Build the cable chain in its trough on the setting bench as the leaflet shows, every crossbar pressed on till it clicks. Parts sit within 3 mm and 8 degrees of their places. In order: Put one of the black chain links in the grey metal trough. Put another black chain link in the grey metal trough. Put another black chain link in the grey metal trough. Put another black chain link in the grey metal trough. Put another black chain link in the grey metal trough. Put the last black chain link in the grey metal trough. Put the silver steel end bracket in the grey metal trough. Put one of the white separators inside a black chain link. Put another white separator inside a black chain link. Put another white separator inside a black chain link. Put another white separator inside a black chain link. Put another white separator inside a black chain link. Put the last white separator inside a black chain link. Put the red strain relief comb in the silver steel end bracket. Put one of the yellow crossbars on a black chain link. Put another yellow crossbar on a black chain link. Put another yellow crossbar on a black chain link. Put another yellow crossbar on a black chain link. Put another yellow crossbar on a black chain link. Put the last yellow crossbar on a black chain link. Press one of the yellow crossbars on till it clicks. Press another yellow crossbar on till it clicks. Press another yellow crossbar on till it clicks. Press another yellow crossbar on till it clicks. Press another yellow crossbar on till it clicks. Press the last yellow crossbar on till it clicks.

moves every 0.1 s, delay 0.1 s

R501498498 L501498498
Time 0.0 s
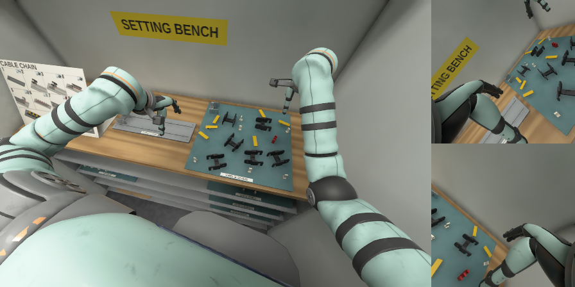C555 R562598357500600500537500593080t513490603i518589604m503590605e564593273 L463595333500600499463500407080t513510603i518411604m503410605e388579293 E521553

L501490499
L500477499
R500499499 L500463498
L500451498e498454515
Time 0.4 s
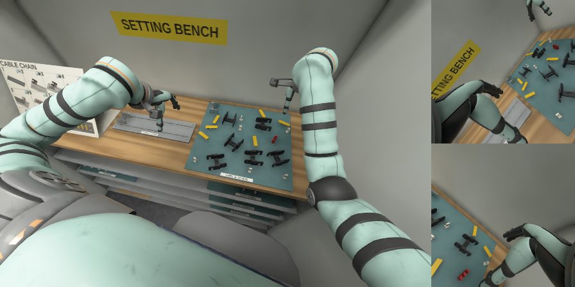C555 R562597357500600500537500593080t513490603i518589604m503590605e564592273 L463589333500600499463500407080t513510603i518411604m503410605e387574295 E521553

L492452498e494462504
L479462496e489480488
L472476495e487499480
L471490495e489513479
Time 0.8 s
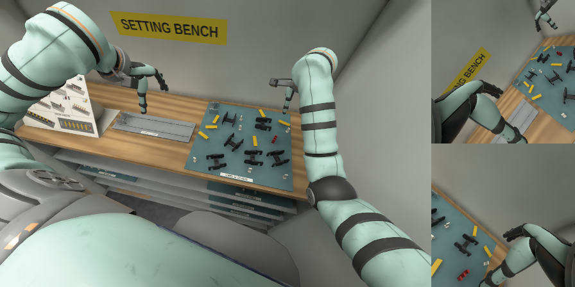C555 R561598357500600500537500593080t513490603i518589604m503590605e563592273 L455570332501600500463500407080t513510603i518411604m503410605e382560293 E521553

L480498496500499501500
hold
L500499500
hold
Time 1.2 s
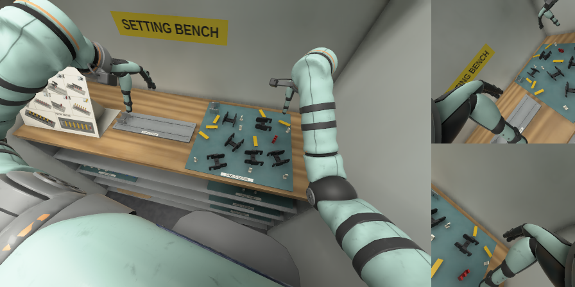C555 R562598357500600500537500593080t513490603i518589604m503590605e564592273 L450570332500600500464500407080t513510603i518411604m503410605e381562289 E521553

hold
hold
L500498497
L500497496
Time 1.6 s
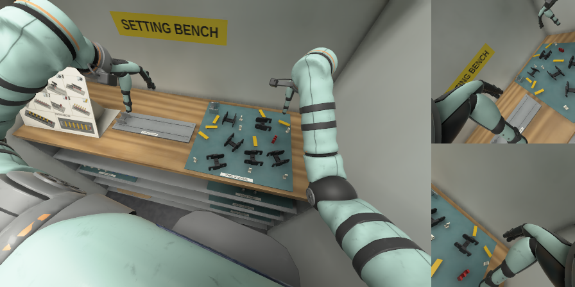C555 R562598357500600500537500593080t513490603i518589604m503590605e564592273 L450570332500600500464500407080t513510603i518411604m503410605e381562289 E521553

hold
hold
hold
E487498
E461495
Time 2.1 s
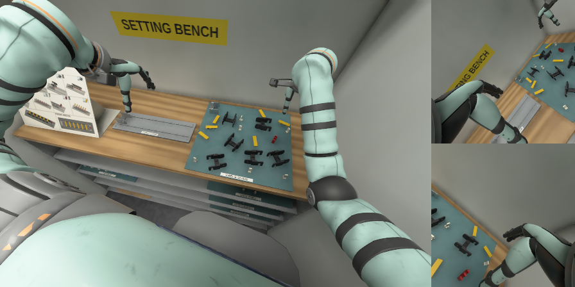C555 R562598357500600500537500593080t513490603i518589604m503590605e564592273 L450570332500600500464500407080t513510603i518411604m503410605e380562289 E521553

E427491
E397487
E377485
E372484
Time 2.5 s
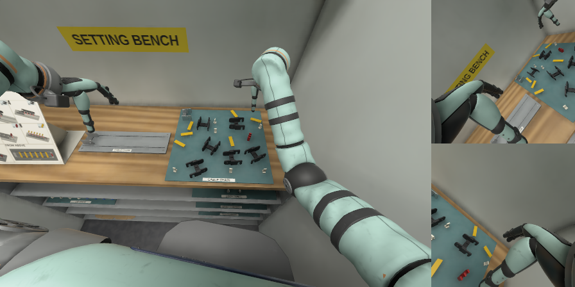C553 R526598368500600500512500599080t513490603i518589604m503590605e550593288 L425570315500600500489500401080t513510603i518411604m503410605e369562256 E506551

E383485
E408488
E443493
hold
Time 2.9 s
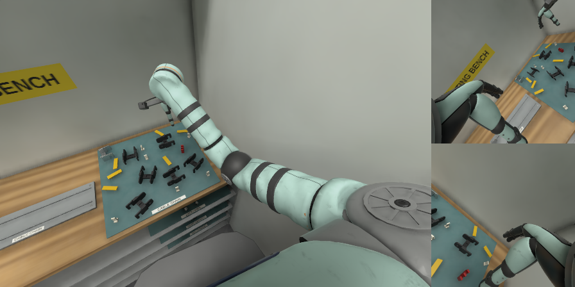C549 R452600362500600500461500592080t513490603i518589604m503590605e513595304 L391572265500600500540500408080t513510603i518411604m503410605e371564186 E477548

hold
hold
hold
L502498499
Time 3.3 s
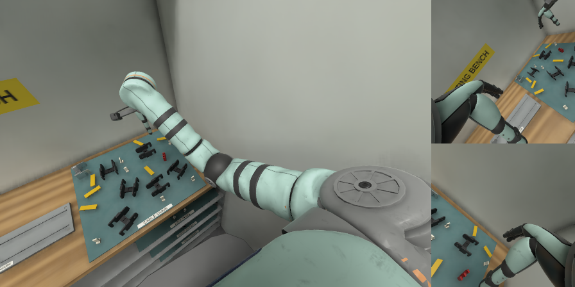C549 R439600356500600500452500588080t513490603i518589604m503590605e505595304 L388572254500600500549500413080t513510603i518411604m503410605e376564173 E471547

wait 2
B501505504
B503514511
B505524520
B506535528
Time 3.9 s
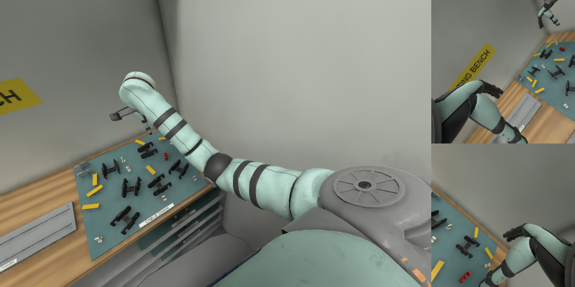C549 R438600356500600500452500588080t513490603i518589604m503590605e503595304 L387571254500600499549500413080t513510603i518411604m503410605e374564172 E471547

B508544535
B509551541
B510557546
B510560549
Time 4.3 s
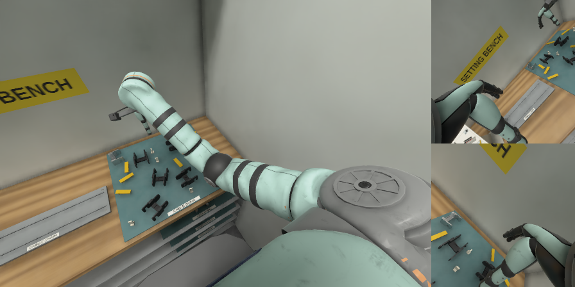C549 R439600356500600500452500588080t513490603i518589604m503590605e500595303 L387572254500600499549499413080t513510603i518411604m503410605e374565169 E471547

B510562550
B510563550
B510561549
R502498499 B509557546
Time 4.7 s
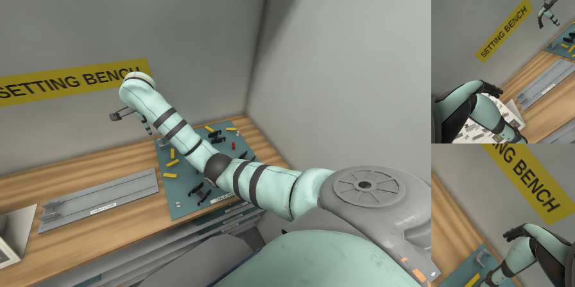C549 R439600356500600500452500588080t513490603i518589604m503590605e505595304 L388572254500600500549499413080t513510603i518411604m503410605e376565173 E471547

B509551541
B508544535
B506535529
B505526521
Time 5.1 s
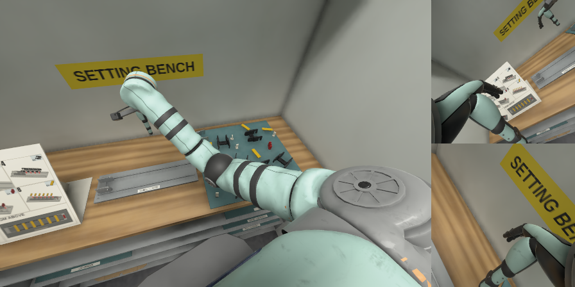C549 R440600357501600500452500588080t513490603i518589604m503590605e507595305 L389573254500600500549500413080t513510603i518411604m503410605e378564174 E471547

B503515512
hold
hold
hold
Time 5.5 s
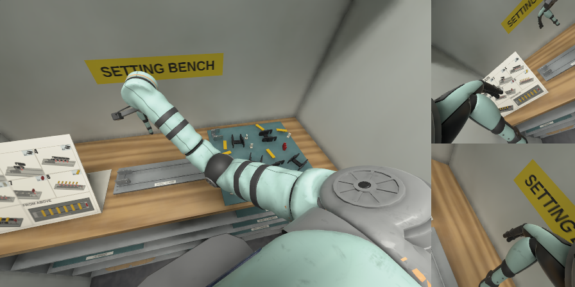C548 R440600357501600500452500588080t513490603i518589604m503590605e507595305 L389572254500600500549500413080t513510603i518411604m503410605e377563174 E471547

hold
hold
hold
hold
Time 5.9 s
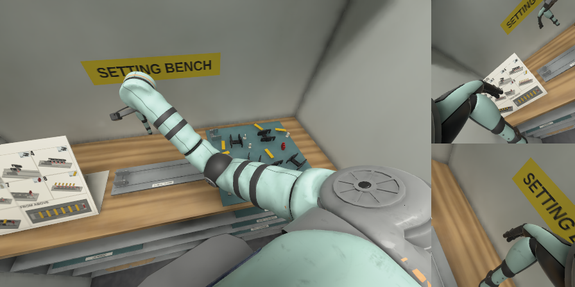C549 R439600356500600500452500588080t513490603i518589604m503590605e504595304 L387572254500600499549500413080t513510603i518411604m503410605e375565173 E471547

hold
hold
R503500500 L503499500e501496498
R501505499e507503511 L501505499e503485486
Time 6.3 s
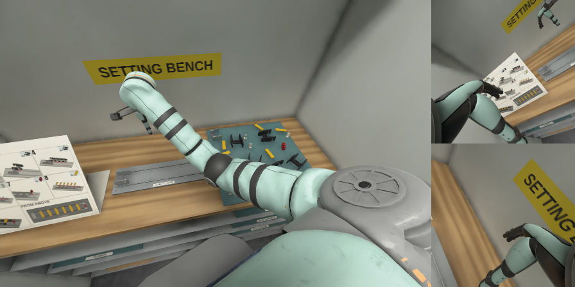C549 R439600356500600500452500588080t513490603i518589604m503590605e505595304 L388572254500600500549500413080t513510603i518411604m503410605e376563173 E471547

R500513499e514509521 L500514499e506482481
R501521500e515514524 L501521500e505491485
R501525501e515515523 L501524501500500500500e504502491
R501522501e513513521 L501521501e503510495
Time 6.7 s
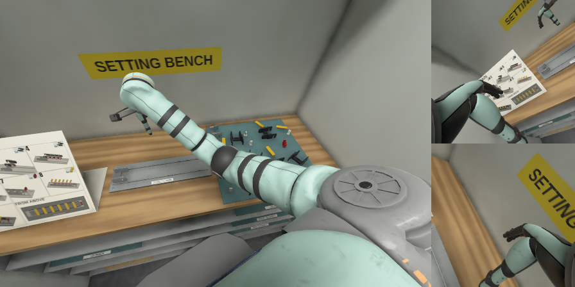C549 R440601355501600500452500588080t513490603i518589604m503590605e511594310 L388573253500600499549499413080t513510603i518411604m503410605e379553166 E471547

R502517500e510512519 L502517500e501514498
R502516499e509511518 L502517499e501516499
R502515498e505513514 L502516498e501515499
R502509499e499516508 L502510498e501514500
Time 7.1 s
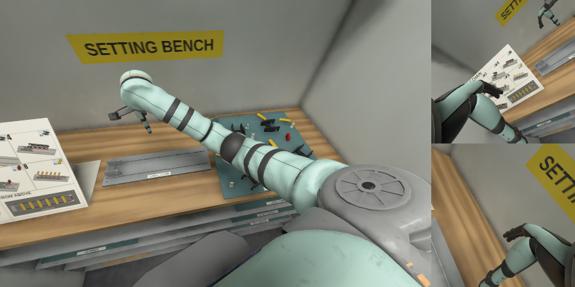C551 R442602352501600500452500588080t513490603i518589604m503590605e519591316 L390573249500600499549499413080t513510603i518411604m503410605e382550160 E471547

R501501499e496511504 Le500507500
R501497499 L502498499
hold
hold
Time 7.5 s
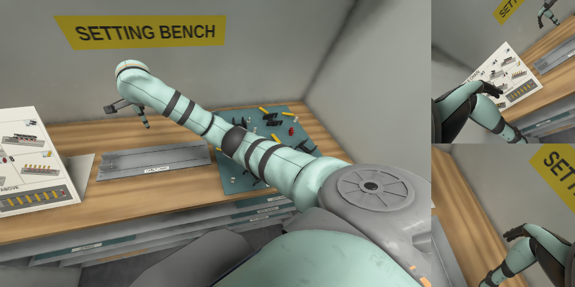C552 R443597350500600500452500588080t513490603i518589604m503590605e519588315 L391570247500600499549499413080t513510603i518411604m503410605e383547158 E471547

hold
R510500509t500503501i500497501m500497500
R521500520500499500500t500505501i500495501m500495500
R532499531500497501500m500495500
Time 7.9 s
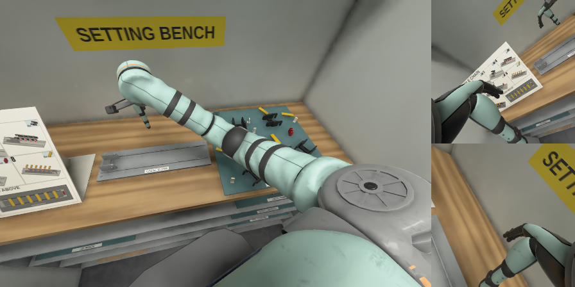C551 R444598351500600500452500588080t513490603i518588604m503589605e520589316 L391570247500600499549499413080t513510603i518411604m503410605e383547159 E471547

R541499540499495501500t500505500i500495500m500495500
R547499544499493501500t500502500i500499500m500499500
R551499543499491502500t500510501i500494501m500497500
R555498537498489503500t500502500i500499500
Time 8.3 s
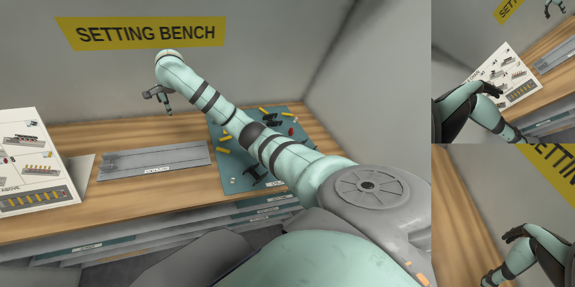C551 R464598370499600499444500583073t513496604i518582605m503583605e539588323 L391570247500600499549499413080t513510603i518411604m503410605e382547158 E471547

R560499529498486503500t500507501i500496501m500497500
R565499518498482503500t500497499i500501499
R568499509497479503500
R568499502495476503500
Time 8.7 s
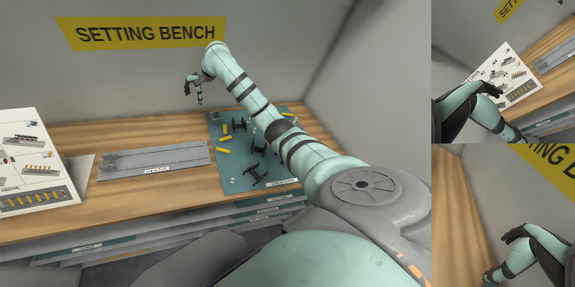C552 R490598381495600495425500567066t513501605i518579606m503581605e560587323 L391570247500600499549499413080t513510603i518411604m503410605e382547158 E471547

R568499497494472503500t500498500i500501500e535493496
R567499495493470502500e527487499
R563502495492469502500e520481503
R548518496492470501500e505485506
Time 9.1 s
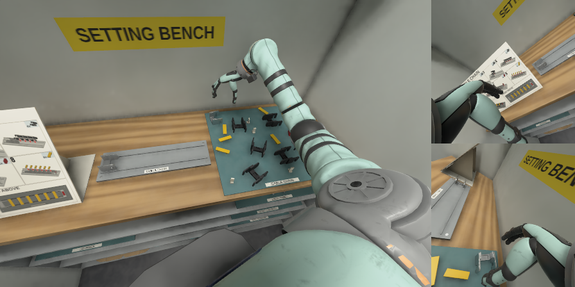C551 R520598380495599484404500529070t513498604i518581605m503580605e574583322 L391570247500600499549499413080t513510603i518411604m503410605e382547158 E471547

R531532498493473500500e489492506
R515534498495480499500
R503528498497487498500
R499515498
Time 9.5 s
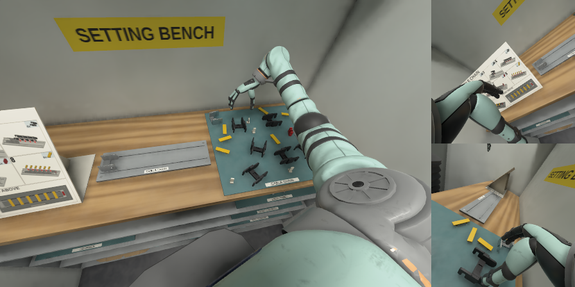C552 R532611379500597475400499495070t513498604i518581605m503580605e568581325 L391570247500600499549499413080t513510603i518411604m503410605e382547158 E471547

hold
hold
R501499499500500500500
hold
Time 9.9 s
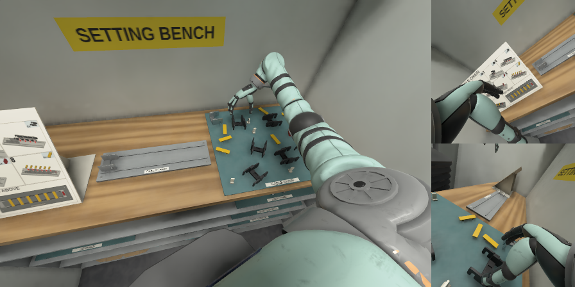C551 R532613379502597474400500492070t513498604i518581605m503580605e568581325 L391570247500600499549499413080t513510603i518411604m503410605e382547158 E471547

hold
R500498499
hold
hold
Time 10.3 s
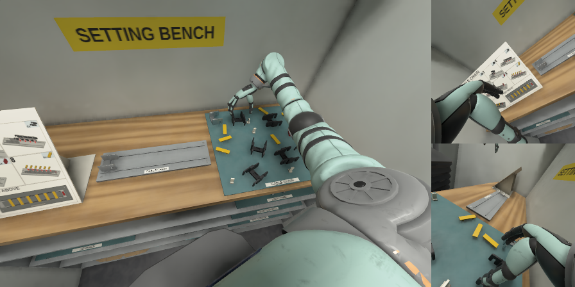C551 R532613379502597474400500492070t513498604i518581605m503580605e568581325 L391570247500600499549499413080t513510603i518411604m503410605e382547158 E471547

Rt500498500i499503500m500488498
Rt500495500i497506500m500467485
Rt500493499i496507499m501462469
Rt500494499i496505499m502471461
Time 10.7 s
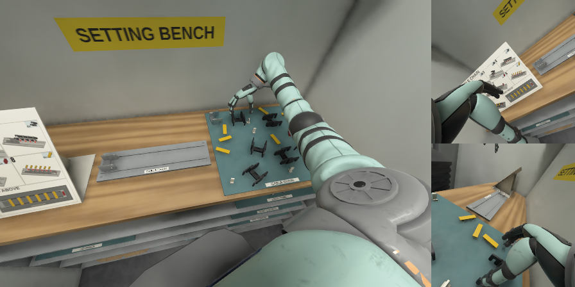C551 R532613379502597474400500492064t513494604i516585605m503557597e568581325 L391570247500600499549499413080t513510603i518411604m503410605e382547158 E471547

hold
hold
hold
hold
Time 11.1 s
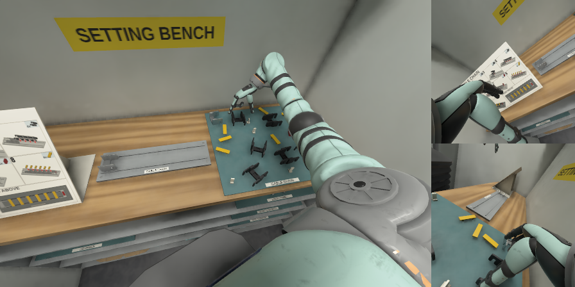C551 R532613379502597474400500492060t513490603i513589604m505537563e568581325 L391570247500600499549499413080t513510603i518411604m503410605e382547158 E471547

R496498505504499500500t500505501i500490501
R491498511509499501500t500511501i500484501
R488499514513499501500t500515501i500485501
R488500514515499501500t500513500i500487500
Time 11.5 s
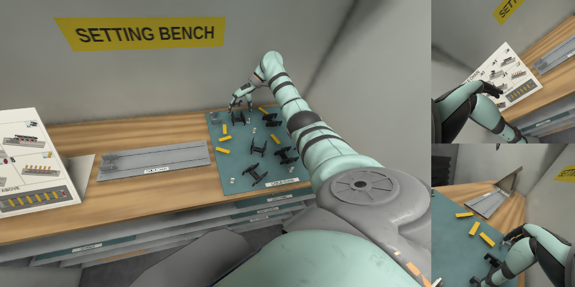C551 R530613382502598480400500491050t513494604i513579605m505536563e566581325 L391570247500600499549499413080t513510603i518411604m503410605e382547158 E471547

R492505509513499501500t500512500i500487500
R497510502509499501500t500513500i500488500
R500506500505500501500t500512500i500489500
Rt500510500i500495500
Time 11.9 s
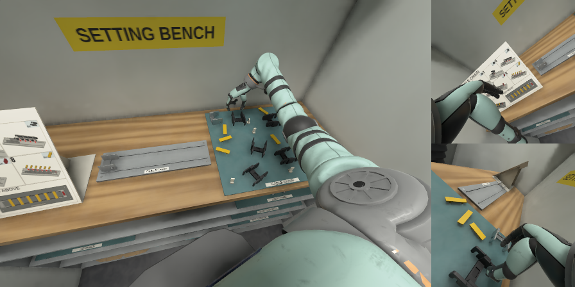C551 R526617387501600499401500489023t513513605i513561605m505536563e565585323 L391570247500600499549499413080t513510603i518411604m503410605e382547158 E471547

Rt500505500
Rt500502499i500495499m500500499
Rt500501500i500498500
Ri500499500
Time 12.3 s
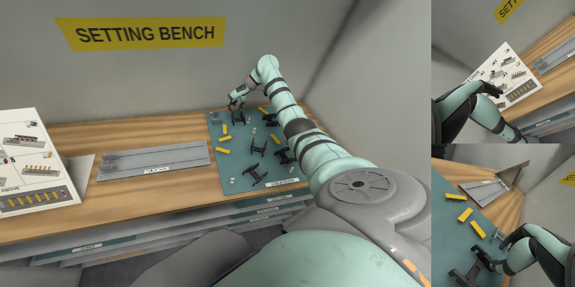C551 R526617387500600500401500489014t513520604i513556605m505536562e565585323 L391570247500600499549499413080t513510603i518411604m503410605e382547158 E471547

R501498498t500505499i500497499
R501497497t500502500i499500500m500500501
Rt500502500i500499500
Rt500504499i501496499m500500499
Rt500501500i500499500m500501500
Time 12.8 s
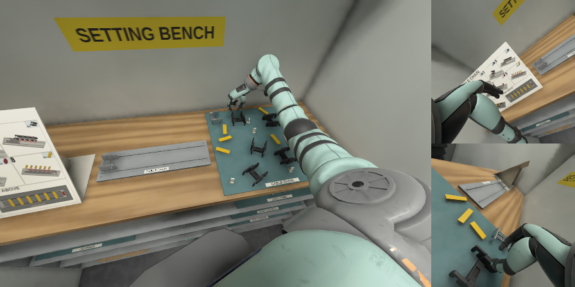C551 R526616387500600500401500489010t513522604i513555605m505536562e566586323 L391570247500600499549499413080t513510603i518411604m503410605e382547158 E471547

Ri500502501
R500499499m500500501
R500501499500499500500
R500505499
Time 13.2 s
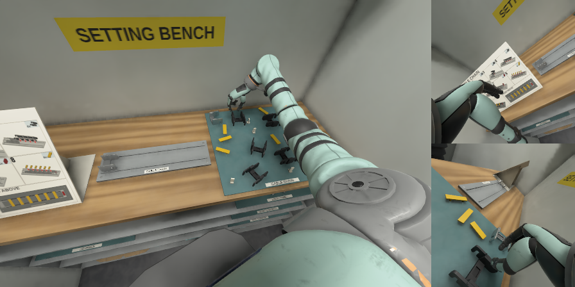C551 R526617387500600500401500489010t513523604i513556606m505537562e565586323 L391570247500600499549499413080t513510603i518411604m503410605e382547158 E471547

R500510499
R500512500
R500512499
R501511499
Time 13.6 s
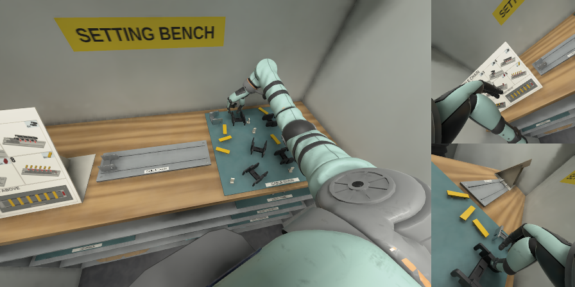C551 R526622387500600500401500488010t513523604i513556606m505536563e564587323 L391570247500600499549499413080t513510603i518411604m503410605e382547158 E471547

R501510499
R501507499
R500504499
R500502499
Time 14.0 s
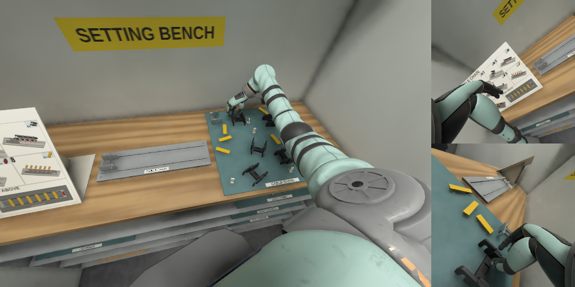C551 R526626387500600500401500488010t513523604i513556606m505536563e563588322 L391570247500600499549499413080t513510603i518411604m503410605e382547158 E471547

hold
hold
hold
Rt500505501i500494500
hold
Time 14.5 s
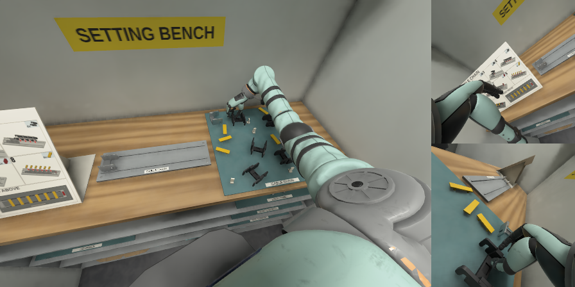C551 R526627387500600500401500488010t513523604i513556606m505536563e563588322 L391570247500600499549499413080t513510603i518411604m503410605e382547158 E471547

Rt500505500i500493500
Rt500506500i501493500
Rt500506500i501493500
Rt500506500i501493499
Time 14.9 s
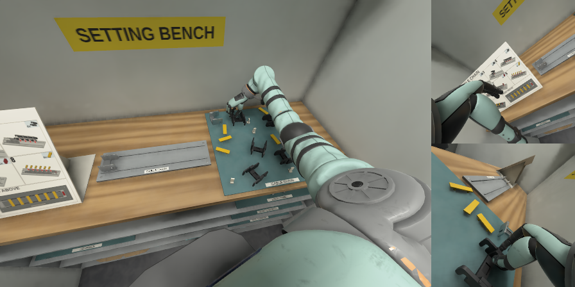C551 R526627387500600500401500489000t513529605i513548607m505536563e563588322 L391570247500600499549499413080t513510603i518411604m503410605e382547158 E471547

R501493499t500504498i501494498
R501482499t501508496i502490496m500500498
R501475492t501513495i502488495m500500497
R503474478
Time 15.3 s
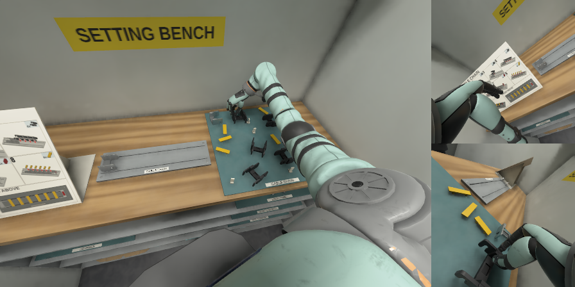C552 R526621385501600500401501489000t513529605i514545606m505536561e566588322 L391570247500600499549499413080t513510603i518411604m503410605e382547158 E471547

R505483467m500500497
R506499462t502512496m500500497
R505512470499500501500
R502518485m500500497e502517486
